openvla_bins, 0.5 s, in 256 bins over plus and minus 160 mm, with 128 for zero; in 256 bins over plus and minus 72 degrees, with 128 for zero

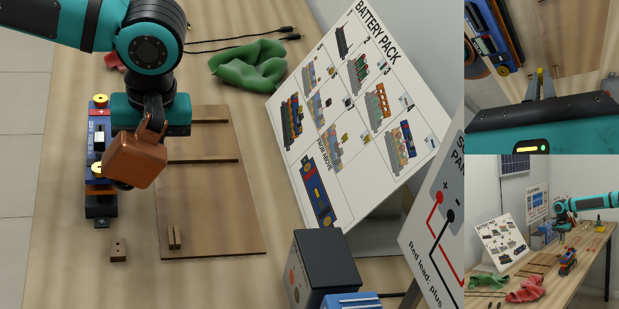R -125 16 872, -10 75 65, 98 -2 18, 8. Camera 719, 11 -75 -65

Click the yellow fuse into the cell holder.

79 74 155 128 128 128 0
